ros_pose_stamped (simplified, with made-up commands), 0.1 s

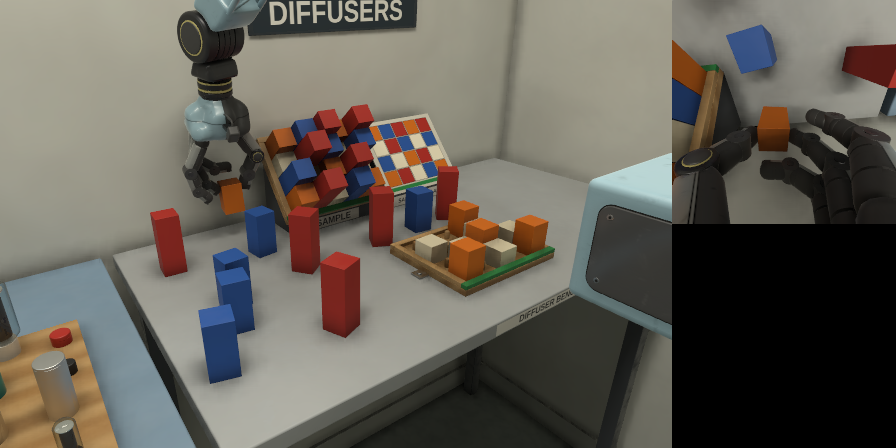R 915 194 978, 18 -2 -98, 15 99 0, 35, tips 0 -44 176, 30 37 178, 0 14 180, -30 -17 149. Base. Camera 22 512 1286, 77 -50 -40, -55 -83 -2
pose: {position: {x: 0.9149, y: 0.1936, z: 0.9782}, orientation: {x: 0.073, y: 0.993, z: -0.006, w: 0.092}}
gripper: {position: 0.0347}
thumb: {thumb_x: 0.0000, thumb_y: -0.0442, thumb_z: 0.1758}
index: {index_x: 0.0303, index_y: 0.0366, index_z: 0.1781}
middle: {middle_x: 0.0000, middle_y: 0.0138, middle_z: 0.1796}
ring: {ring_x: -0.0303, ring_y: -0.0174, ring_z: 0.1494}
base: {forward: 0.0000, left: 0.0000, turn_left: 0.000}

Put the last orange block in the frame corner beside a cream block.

pose: {position: {x: 0.9049, y: 0.1902, z: 1.0179}, orientation: {x: 0.069, y: 0.994, z: -0.004, w: 0.088}}
gripper: {position: 0.0196}
thumb: {thumb_x: 0.0000, thumb_y: -0.0343, thumb_z: 0.1746}
index: {index_x: 0.0303, index_y: 0.0361, index_z: 0.1776}
middle: {middle_x: 0.0000, middle_y: 0.0009, middle_z: 0.1745}
ring: {ring_x: -0.0303, ring_y: -0.0176, ring_z: 0.1488}
